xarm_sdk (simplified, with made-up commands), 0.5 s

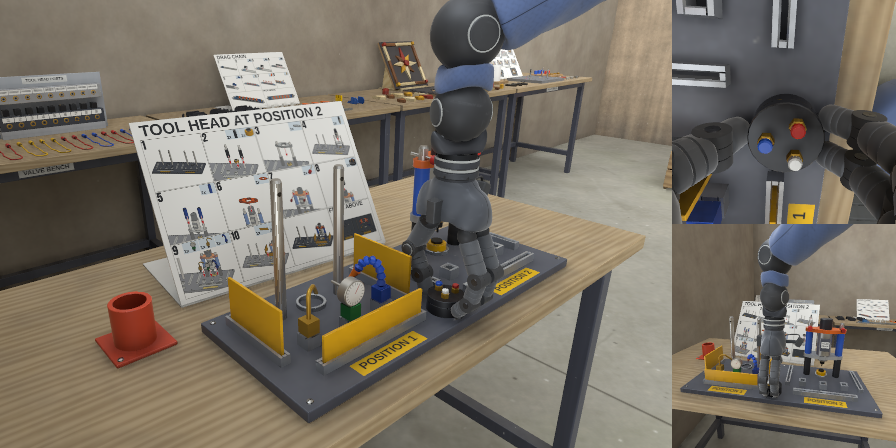R 679 -195 843, 0 0 -100, -98 -18 0, 49, tips 0 -36 177, 15 35 178, -15 35 178. Base. Camera 180 291 1213, 80 -48 -36, -51 -86 0
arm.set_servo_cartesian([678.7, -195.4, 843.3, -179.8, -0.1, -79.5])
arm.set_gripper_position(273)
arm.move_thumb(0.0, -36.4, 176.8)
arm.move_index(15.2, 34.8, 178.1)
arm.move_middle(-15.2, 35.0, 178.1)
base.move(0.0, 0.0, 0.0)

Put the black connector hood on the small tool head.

arm.set_servo_cartesian([679.5, -195.5, 859.5, -179.8, -0.1, -79.5])
arm.set_gripper_position(180)
arm.move_thumb(0.0, -23.4, 173.3)
arm.move_index(15.2, 25.5, 175.8)
arm.move_middle(-15.2, 24.7, 175.7)
